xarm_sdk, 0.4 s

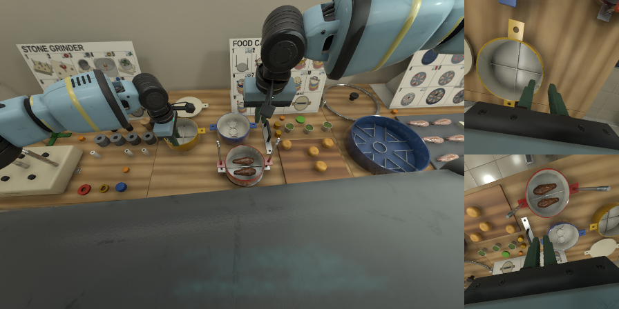R 450 -119 223, 11 -1 -99, 7 100 0, 8. L 501 168 87, 0 0 -100, -100 4 0, 27. Base. Head -6 60. Camera 146 -6 559, 49 -5 -87, -10 -99 0
right.set_servo_cartesian([449.5, -119.2, 223.4, 179.9, 6.3, 175.8])
right.set_gripper_position(62)
left.set_servo_cartesian([501.0, 167.7, 86.6, -179.8, -0.1, -92.3])
left.set_gripper_position(212)
base.move(0.0, 0.0, 0.0)
head.move(-5.8, 60.2)

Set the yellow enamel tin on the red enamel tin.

right.set_servo_cartesian([452.5, -205.0, 220.8, 180.4, 7.0, 168.5])
right.set_gripper_position(181)
left.set_servo_cartesian([500.0, 167.2, 83.1, -180.0, -0.1, -92.3])
base.move(0.0, 0.2, 0.0)
head.move(-5.7, 60.2)
